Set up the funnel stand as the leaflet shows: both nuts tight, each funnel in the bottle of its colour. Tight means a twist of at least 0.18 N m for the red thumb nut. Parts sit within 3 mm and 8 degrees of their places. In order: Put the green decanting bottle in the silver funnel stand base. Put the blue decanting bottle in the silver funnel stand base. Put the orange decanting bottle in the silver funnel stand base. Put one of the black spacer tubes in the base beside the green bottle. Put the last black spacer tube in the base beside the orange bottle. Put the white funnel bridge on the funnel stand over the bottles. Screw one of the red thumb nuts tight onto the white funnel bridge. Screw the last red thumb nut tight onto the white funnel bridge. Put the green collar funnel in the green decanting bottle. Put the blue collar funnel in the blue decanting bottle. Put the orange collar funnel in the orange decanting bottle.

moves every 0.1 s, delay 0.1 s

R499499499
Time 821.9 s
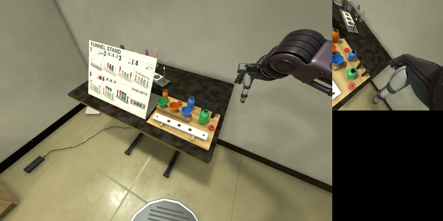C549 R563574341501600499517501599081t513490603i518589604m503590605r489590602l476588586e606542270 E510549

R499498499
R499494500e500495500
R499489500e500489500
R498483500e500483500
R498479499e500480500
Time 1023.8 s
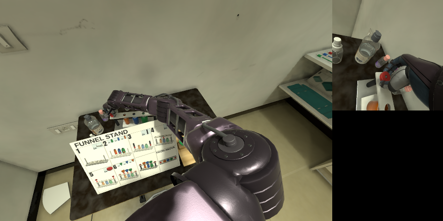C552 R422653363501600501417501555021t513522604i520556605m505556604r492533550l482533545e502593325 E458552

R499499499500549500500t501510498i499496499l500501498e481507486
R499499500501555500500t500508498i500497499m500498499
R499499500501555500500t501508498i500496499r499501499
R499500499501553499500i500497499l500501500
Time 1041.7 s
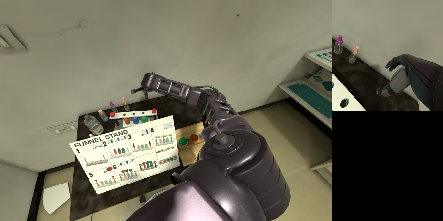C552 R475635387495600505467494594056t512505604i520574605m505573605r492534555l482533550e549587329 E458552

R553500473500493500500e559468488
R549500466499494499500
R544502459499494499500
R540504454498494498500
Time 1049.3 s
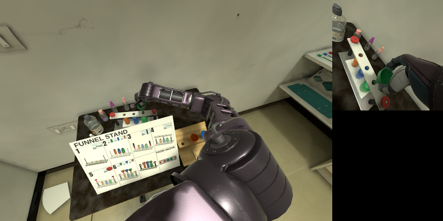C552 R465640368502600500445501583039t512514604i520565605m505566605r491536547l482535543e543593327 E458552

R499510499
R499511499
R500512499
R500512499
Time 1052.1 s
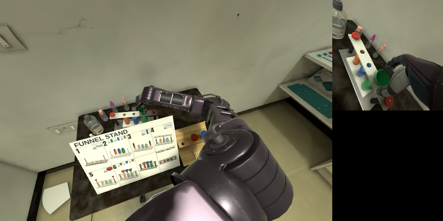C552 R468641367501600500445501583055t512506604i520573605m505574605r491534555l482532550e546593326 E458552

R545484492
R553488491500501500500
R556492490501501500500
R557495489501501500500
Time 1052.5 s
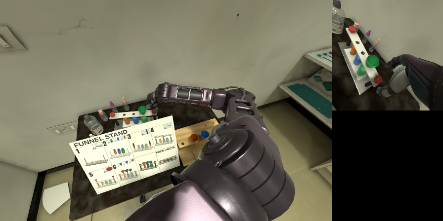C552 R488636365501600501445500584055t512506604i520573605m505574605r491534555l482532550e565581324 E458552

R556498487
R554501485500501499500
R554504482
R553509479
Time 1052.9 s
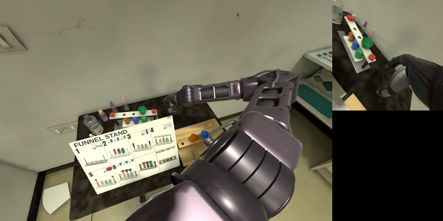C552 R510637359502600503446499584055t512506604i520573605m505574605r491534555l482532550e578558321 E458552

R552513477
R551517474499499500500
R547518472
R546521472498499500500
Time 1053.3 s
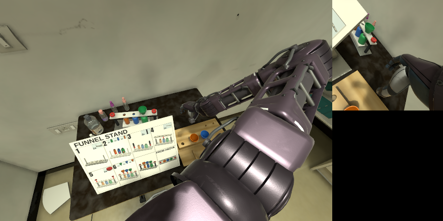C552 R530643349502600502445499584055t512506604i520573605m505574605r491534555l482532550e580543319 E458552

R546524473
R543526477499499499500
R536526482
R527526488500499500500
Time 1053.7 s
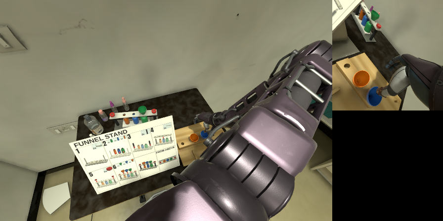C552 R546651341502600501445501583055t512506604i520573605m505574605r491534555l482532550e581544317 E458552

R517524494
R509518498
hold
R500502500
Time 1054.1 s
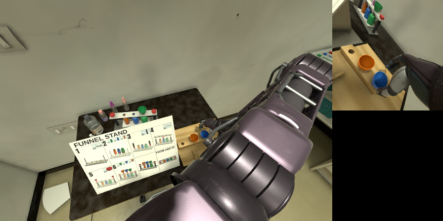C552 R553660339501600500444500583055t512506604i520573605m505574605r491534555l482532550e582551317 E458552

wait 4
R498500500
R497500500
hold
R498499500
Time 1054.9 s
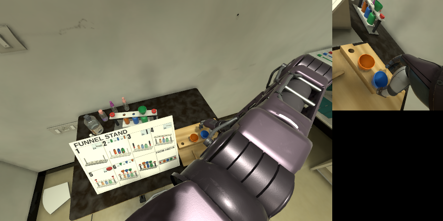C552 R552660339502600501444500583055t512506604i520573605m505574605r491534555l482532550e582551317 E458552

R499499500
hold
R499504500
R500512499
R500516499t501513500i500487500m500488500
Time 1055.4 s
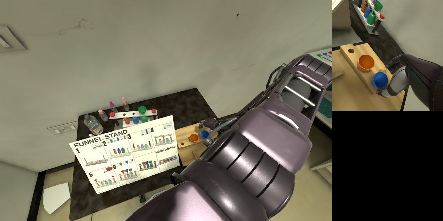C552 R552661339501600501444500583055t512506604i520573605m505574605r491534555l482532550e582553318 E458552

R500515499
R499510499t500511500i500489500m500489500
Rt500504500i499501500m500501500
Rt500509499i499500500m500499499r500500498l500501499
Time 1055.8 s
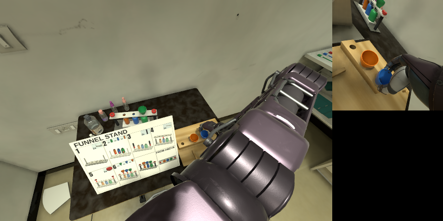C552 R552666339501600501444500583039t513512605i521564605m505565606r491534555l482532550e581557318 E458552

Rt501513498i499497499m500497498l500500498
Rt500512498m500495498r500500498
Rt500513498i499492499m500491498r500500498l501500498
Rr500500498l501501498
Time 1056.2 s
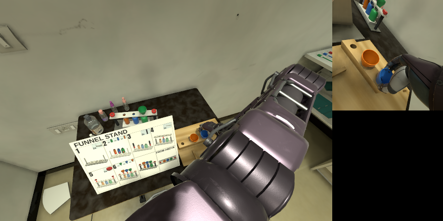C552 R553667339502600500444500583039t513514604i520565605m505567605r491534553l482533548e581557318 E458552

Rr500500498
Rm500492499r500500498l500500498
hold
Rt500514497r500500498l500500498
R499499500
R500491500
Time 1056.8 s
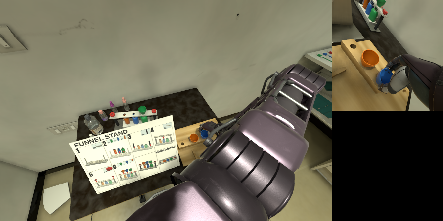C552 R553666339502600501444500583039t513514604i520564605m505566605r492534549l482533544e581557318 E458552

R499481501r500501498l500501499
R497470504
R491464508500499500500
R478463514501499500500
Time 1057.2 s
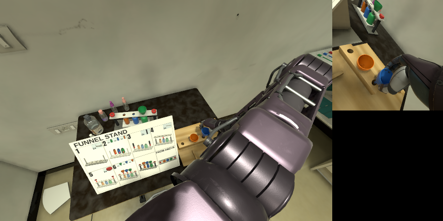C552 R552658340502600501444500583039t513514604i520564605m505566606r492535548l482534543e582551317 E458552

R463466518
R453470519502501501500
R448474518503501502500
R447478517504502502500
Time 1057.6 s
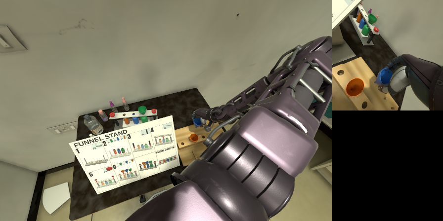C552 R538645347501600503444498583039t513514604i520564605m505566606r492535547l482534543e581542318 E458552

R446480516505502502500
R445482516504502502500
R444481516503501502500
R444482514502500501500
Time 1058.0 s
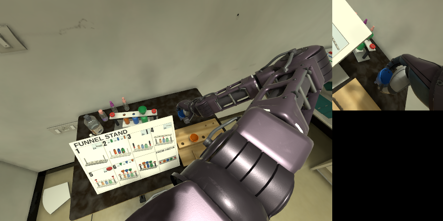C552 R517637354499600508446492584039t513514604i520564605m505566606r492535547l482534543e579547320 E458552

R445482513502498500500
R445483512501496500500
R445484511499495500500
R443484511498493499500e463542514
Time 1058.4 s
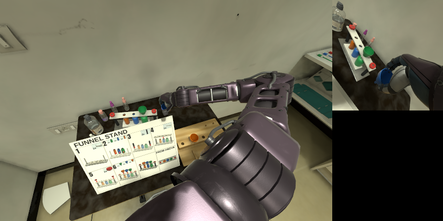C552 R492629360498600509443491582038t513514604i520564605m505566606r492535547l482534543e572571323 E458552

R442485511497492498500e455534517
R442486511497491498500
R442489510497490498500
R443495508497490498500
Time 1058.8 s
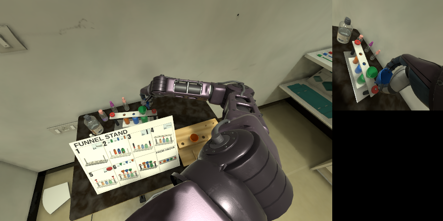C552 R472625364500600504435496576038t513514604i520564605m505566606r492535547l482534543e558581328 E458552

R445505507497491498500
R457519505498493499500
R472531504499495500500
R488533501500497500500
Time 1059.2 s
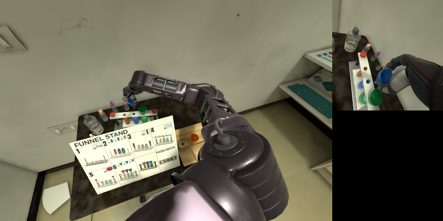C552 R453629366502600500426501568038t513514604i520564605m505566606r492535547l482534543e537588332 E458552

R497528499501498500500
R501518498
hold
hold
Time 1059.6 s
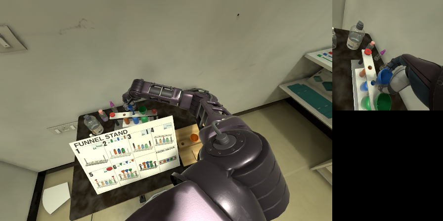C552 R451638367502600500425501566038t513514604i520564605m505566606r492535547l482534543e533592330 E458552

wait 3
R501499499
R501499498
hold
hold
